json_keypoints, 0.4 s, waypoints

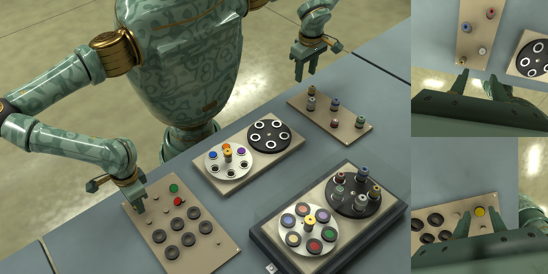R 325 -377 885, 0 0 -100, -100 0 0, 41. L 316 261 985, -1 0 -100, 0 -100 0, 47. Camera 936 -494 1764, -58 34 -74, 58 81 -8
{"right": {"points": [325.0, -376.8, 1004.7, 355.1, -377.0, 884.6, 294.3, -377.0, 884.8]}, "left": {"points": [317.1, 260.6, 1105.3, 316.4, 227.0, 985.3, 316.5, 294.4, 985.3]}}

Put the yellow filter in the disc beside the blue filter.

{"right": {"points": [324.1, -376.9, 1001.3, 353.5, -377.1, 881.4, 295.7, -377.1, 881.1]}, "left": {"points": [317.2, 260.7, 1105.2, 316.5, 227.1, 985.2, 316.5, 294.5, 985.3]}}
